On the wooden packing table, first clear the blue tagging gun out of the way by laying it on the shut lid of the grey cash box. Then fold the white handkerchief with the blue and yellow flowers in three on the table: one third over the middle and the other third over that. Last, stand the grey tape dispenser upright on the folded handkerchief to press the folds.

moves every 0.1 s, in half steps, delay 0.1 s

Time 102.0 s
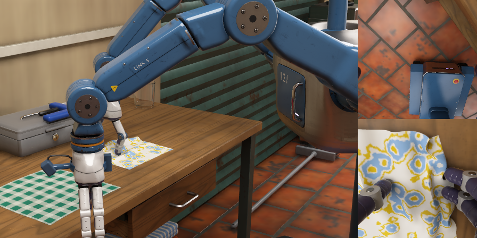C517 R452638632500600500421499561064t500459645i512541647m488539646e514522644 L461625491500600500478500597126t500575645i512426647m488426647e536528508

Rt500498500
hold
hold
hold
R502480499m500501501
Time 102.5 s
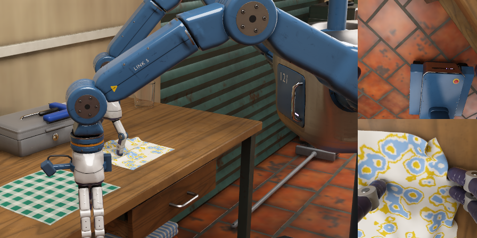C517 R452638632500600500421500561070t500456646i512542647m488544646e514522644 L461625491500600500478500597126t500575645i512426647m488426647e536528509

R499460494t500501500m500500501
R495458483m500497500
R492468471
R491476469t500501500m500497500
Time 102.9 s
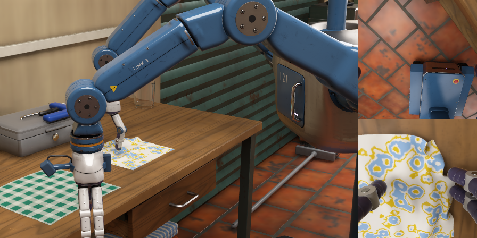C517 R451633630500600500421500561070t500456645i512542647m488545647e515519643 L461625491500600500478500597126t500575645i512426647m488426647e536528509

R491484475
R499492487
hold
R503496503
